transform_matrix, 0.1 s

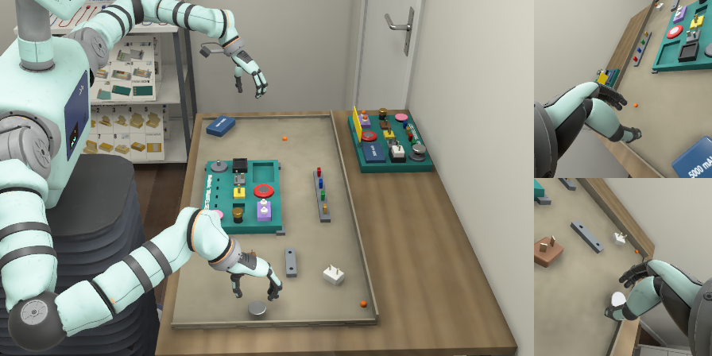R 496 -322 848, -1 0 -100, 100 0 -1, 49, tips 12 9 104, 18 70 105, 3 70 105. L 484 340 946, 0 0 -100, -85 53 0, 47, tips 12 -9 104, 18 -69 105, 3 -69 105. Base. Camera 513 -1069 1670, 1 81 -59, 100 -2 -1
right matrix: 0.001 1.000 -0.006 0.496 1.000 -0.001 0.001 -0.322 0.001 -0.006 -1.000 0.848; gripper: 0.049; thumb: 0.012 0.009 0.104; index: 0.018 0.070 0.105; middle: 0.003 0.070 0.105
left matrix: -0.527 -0.850 0.005 0.484 -0.850 0.527 0.002 0.340 -0.004 -0.003 -1.000 0.946; gripper: 0.047; thumb: 0.012 -0.009 0.104; index: 0.018 -0.069 0.105; middle: 0.003 -0.069 0.105
base: 0.000 0.000 0.000

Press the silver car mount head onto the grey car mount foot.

right matrix: 0.004 1.000 -0.005 0.498 1.000 -0.004 -0.003 -0.338 -0.003 -0.005 -1.000 0.842; gripper: 0.048
left matrix: -0.527 -0.850 0.004 0.485 -0.850 0.527 0.002 0.340 -0.004 -0.003 -1.000 0.946; gripper: 0.048
